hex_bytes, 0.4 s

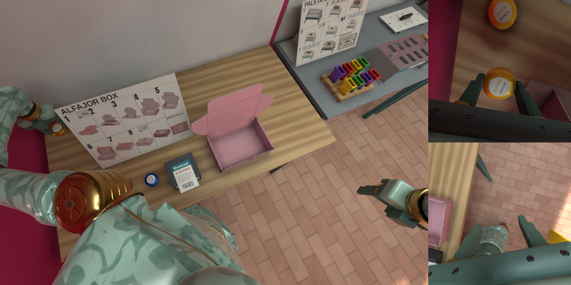R 430 495 39, 13 98 16, 78 0 -62, 66. L -621 735 340, -1 100 0, 88 0 47, 55. Base. Camera 1636, 3 93 36, 100 -3 0

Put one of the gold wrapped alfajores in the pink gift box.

800800800800800800672A3BA394A97F47FDB02898800800800
